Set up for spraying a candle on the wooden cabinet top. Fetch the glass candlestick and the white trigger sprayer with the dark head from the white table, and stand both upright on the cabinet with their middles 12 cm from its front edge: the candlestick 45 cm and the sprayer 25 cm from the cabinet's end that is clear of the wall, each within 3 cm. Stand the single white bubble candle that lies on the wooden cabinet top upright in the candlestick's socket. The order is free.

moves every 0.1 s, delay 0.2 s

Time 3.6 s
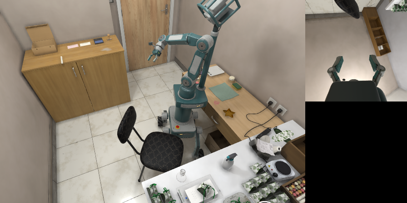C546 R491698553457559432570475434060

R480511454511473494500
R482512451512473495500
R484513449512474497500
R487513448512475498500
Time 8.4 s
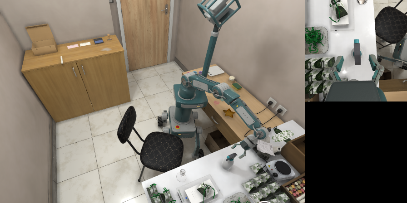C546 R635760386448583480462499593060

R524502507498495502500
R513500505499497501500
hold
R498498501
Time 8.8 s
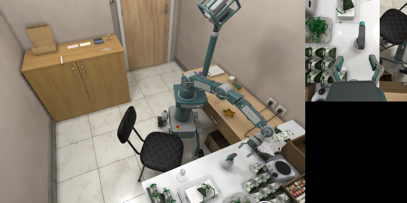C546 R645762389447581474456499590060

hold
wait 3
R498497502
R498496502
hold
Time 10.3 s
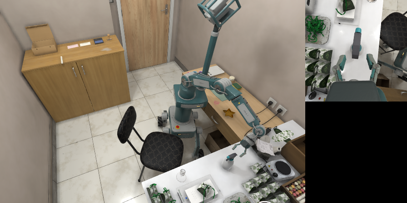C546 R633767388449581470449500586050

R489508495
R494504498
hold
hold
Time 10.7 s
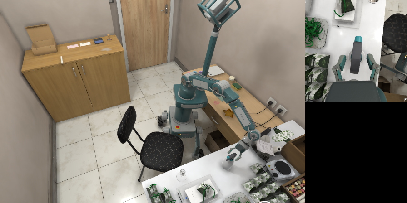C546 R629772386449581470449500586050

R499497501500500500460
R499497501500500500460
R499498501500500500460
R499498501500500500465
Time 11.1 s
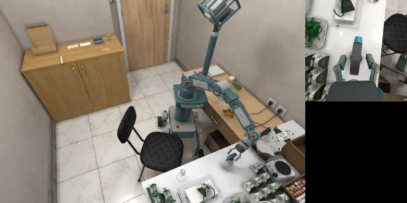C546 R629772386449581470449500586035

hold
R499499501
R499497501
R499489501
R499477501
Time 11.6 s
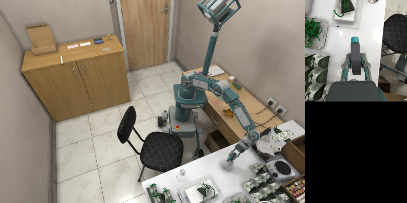C546 R629772386449581470449500586019

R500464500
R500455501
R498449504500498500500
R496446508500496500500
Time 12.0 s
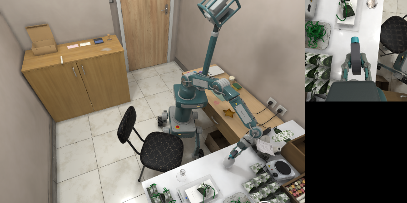C546 R629759386449581470448500586019

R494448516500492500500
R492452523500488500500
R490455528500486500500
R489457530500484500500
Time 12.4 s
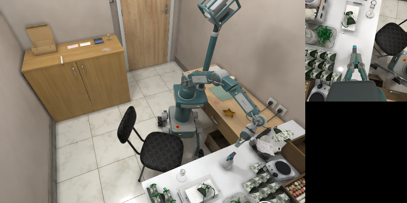C546 R626735394454581462436500577000

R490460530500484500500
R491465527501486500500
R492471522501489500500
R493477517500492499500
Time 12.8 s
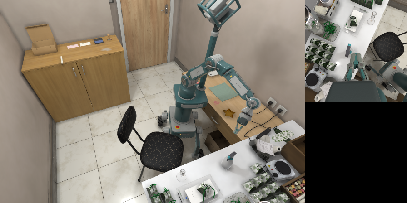C546 R623721405463581454422500562000

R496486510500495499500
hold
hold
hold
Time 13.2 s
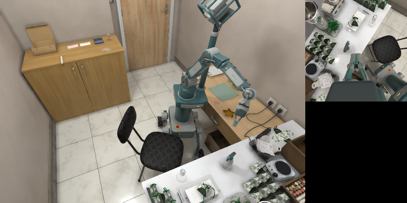C546 R622715409467581451417500555000

hold
R503507498500502500540
R509516495500503500540
R515527492501504500540
R519534491501505499540
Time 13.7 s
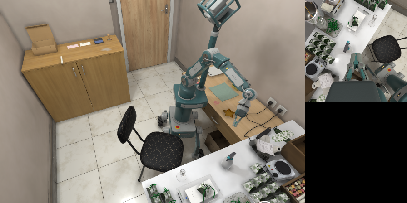C546 R623717408466581452418500557001

R521541491500506499538
R522543492500506500500
R521544493500505500500
R519543495500505500500
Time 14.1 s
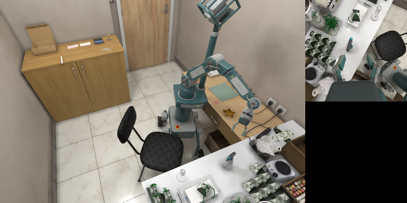C546 R632734404463582456423500564060

R517538498499505500500
R514532499499504499500
R510524500500503499500
R506517501500502500500
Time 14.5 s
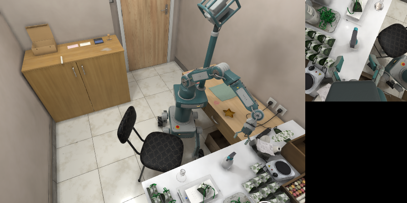C546 R641754401459581459429500570060

R502509501
hold
R499498501
hold
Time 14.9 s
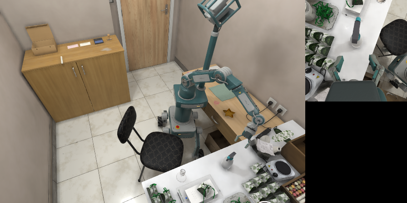C546 R643759401458581460430500571060

R498499500500500500490
R493504495
R487511489
R482516483
R479519480
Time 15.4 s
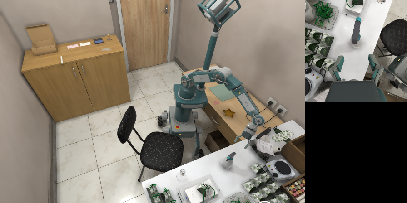C546 R641761399458581460430499571050

R478519481
R480517483
R485512487
R489508492
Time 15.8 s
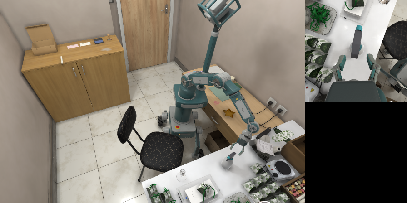C546 R633769391458581460430499571050

R494502497
hold
hold
R499498501500500500460
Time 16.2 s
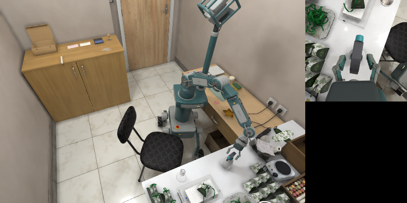C546 R629773387458581460430499571050

R499498501500500500460
R499498501500500499460
R499498501500500499461
R499499501
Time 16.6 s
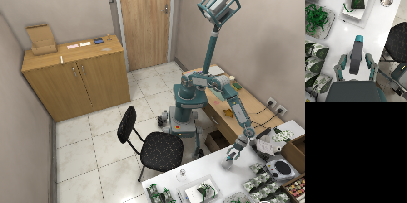C546 R629773387458581460430499571030

hold
R499497501
R499489501
R499477501
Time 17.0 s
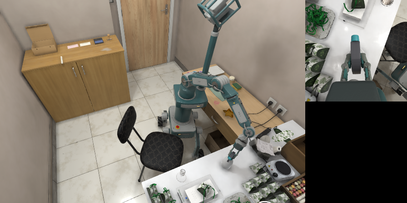C546 R629773387459582460430500571019

R500464500
R499454501
R498448504499498500500
R497447508499496500500
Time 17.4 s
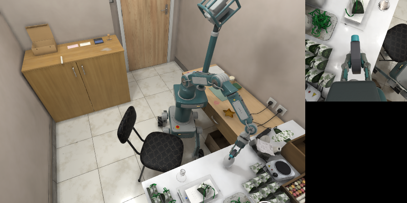C546 R629759387459582460430500571019

R494448516500492500500
R492451522500489500500
R490453527500486500500
R489456530500484500500
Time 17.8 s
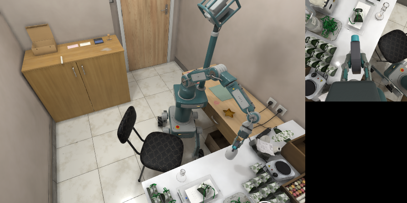C546 R627738394464582455422500563019

R489460530500484500500
R490464527500486500500
R492470523500489500500
R494476518500491500500
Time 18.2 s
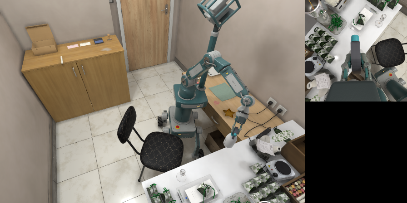C546 R623721406475581447410500543019

R496486510
hold
hold
hold
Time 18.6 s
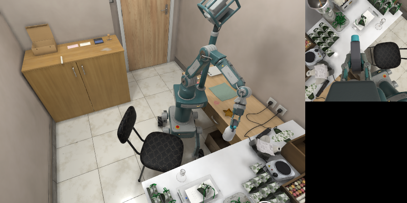C546 R621715411480581446406500535019

B499500501
B494498507
B483494519
B471490532
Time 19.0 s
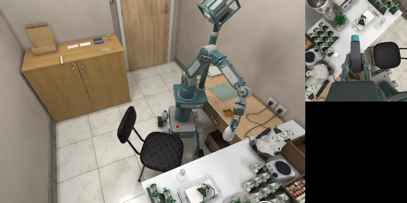C546 R623716413480581445406500534019

B460485544
B452482554
B446479561
R499498501500499500500 B443477566
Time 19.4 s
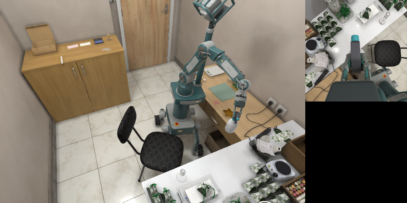C546 R633715435487581443403500523019

B441476568
B442477567
B446479562
B453482555
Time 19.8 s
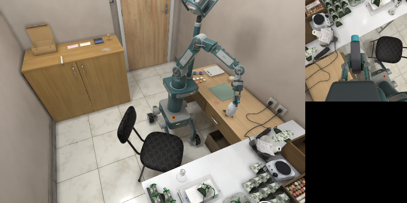C546 R644715473499581442400500502019

B461486546
B470490535
B482494521
B493497507
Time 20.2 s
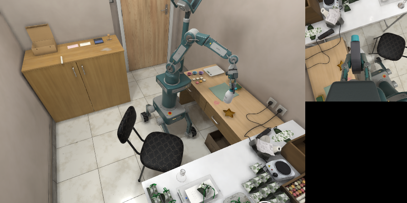C546 R648715501507581442401500487019

R499498500 B496498496
B490497485
B481495475
B473493466
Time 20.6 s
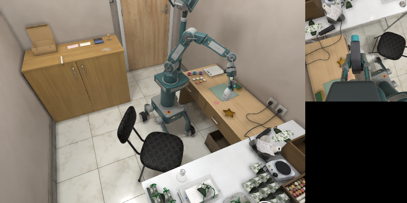C546 R643716503506581442401500489019

B466492458
B460491449
B454490442
B450489436
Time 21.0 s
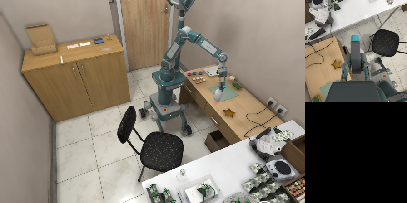C546 R621715502500581442400500500019

B446488430
B442488426
B439488422
B437487420
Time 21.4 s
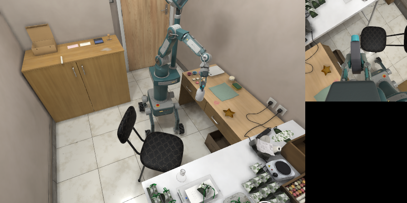C546 R582715506488582443402500521019

B437487420
B438487420
B439488421
B441488424
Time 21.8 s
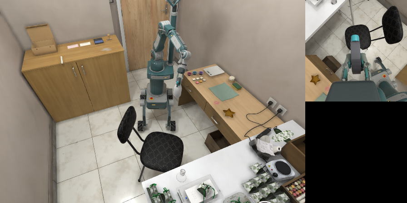C546 R538715521475582448410500544019

B444488429
B448489434
B453490439
B458490446
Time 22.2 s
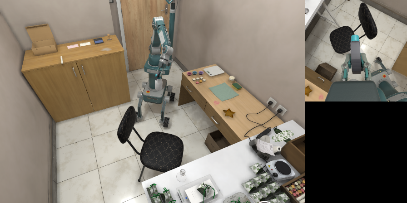C546 R503715543464582455422500563019

B465491454
B471493463
B479495472
B486496481
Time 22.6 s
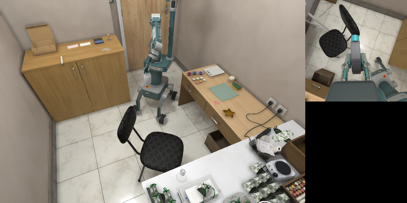C546 R483715562458582460432500573019

B493498491
hold
hold
hold
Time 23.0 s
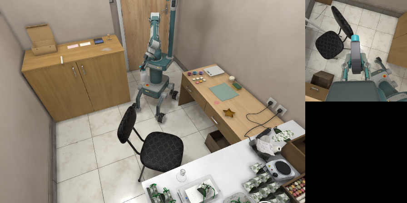C546 R479715567456581462435500576019

hold
hold
R491498508500502500500
R481497516500504500500
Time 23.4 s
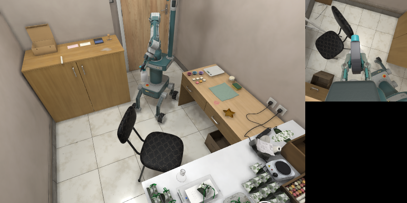C546 R480715566456581462435500576019

R472496525500505499500
R467496531500507499500
R463497536501508499500
R461496539501508499500
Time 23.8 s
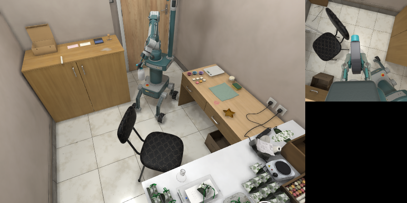C546 R469715576454582466441500580019

R461496541501509499500
R462497541501510500500
R463497542500509500500
R463497543500509499500
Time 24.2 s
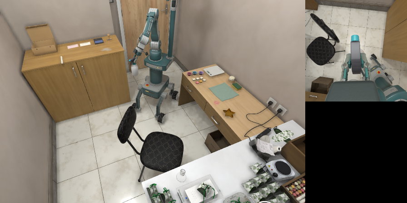C546 R450715595451583474453500588019

R463497543500509499500
R463497543501510500500
R464497543501510500500
R464497542500509500500
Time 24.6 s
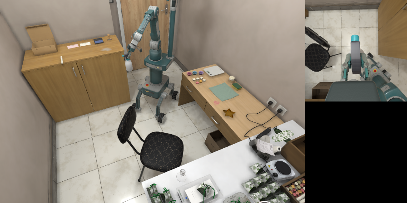C546 R437714612449584480464500593019

R463498542500509500500
R462498542500510500500
R462498541500510500500
R463498541500509501500
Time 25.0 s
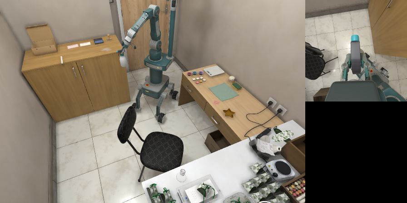C546 R421714630447584487477500597019

R463498542500509501500
R463498543501510500500
R464498543501510500500
R464498543500509500500
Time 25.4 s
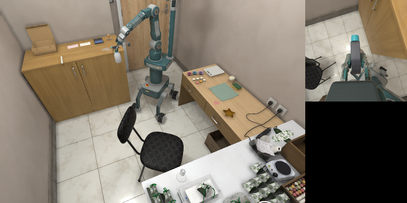C546 R405714648446584495491500600019

R465498543500509501500
R466499544500509501500
R466499544500509500500
R466499544500509500500
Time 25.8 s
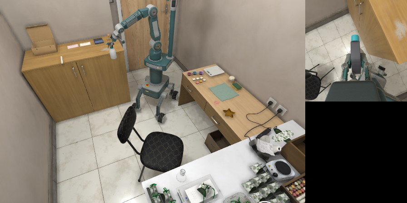C546 R390715667445584502505500600019

R466499544500509501500
R467499545501509501500
R467500545501510501500
R467500544500510501500
